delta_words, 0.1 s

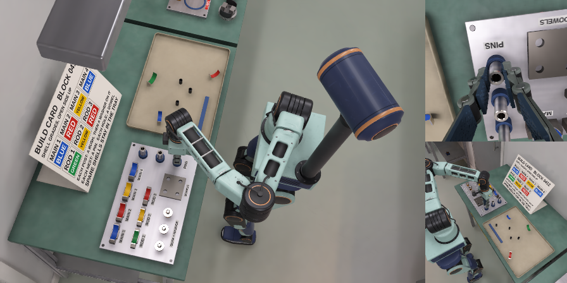R 28 1565 661, 2 100 0, -5 0 -100, 21. Base. Camera 1641, 9 90 42, 100 -10 0

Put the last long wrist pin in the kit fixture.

R down 1 open 12 B500500500
